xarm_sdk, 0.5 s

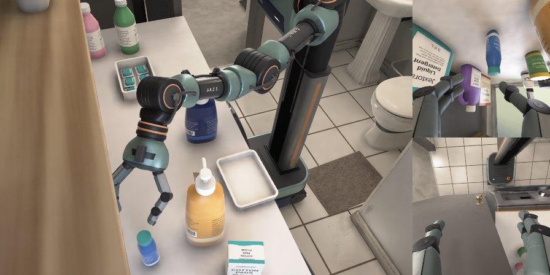R 314 -326 217, 0 0 -100, 0 100 0, 126, tips 0 -75 146, 12 74 147, -12 74 147. L 732 656 161, 44 63 -63, -82 57 0, 61, tips 0 40 145, 12 -39 146, -12 -39 146. Camera 698 995 762, -20 -60 -77, -95 32 0
right.set_servo_cartesian([314.4, -326.4, 216.6, 180.0, -0.1, -180.0])
right.set_gripper_position(850)
right.move_thumb(0.0, -74.9, 145.6)
right.move_index(11.5, 73.6, 146.7)
right.move_middle(-11.5, 73.6, 146.7)
left.set_servo_cartesian([731.8, 656.5, 160.7, -180.0, 50.6, -125.1])
left.set_gripper_position(414)
left.move_thumb(0.0, 39.8, 145.3)
left.move_index(11.5, -38.7, 146.4)
left.move_middle(-11.5, -38.7, 146.4)

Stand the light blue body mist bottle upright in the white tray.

right.set_servo_cartesian([313.9, -325.9, 216.9, 180.0, 0.0, -180.0])
left.set_servo_cartesian([722.1, 694.5, 118.5, -180.2, 50.7, -124.6])
left.set_gripper_position(416)
left.move_thumb(0.0, 39.6, 144.9)
left.move_index(11.5, -39.5, 146.2)
left.move_middle(-11.5, -39.5, 146.2)
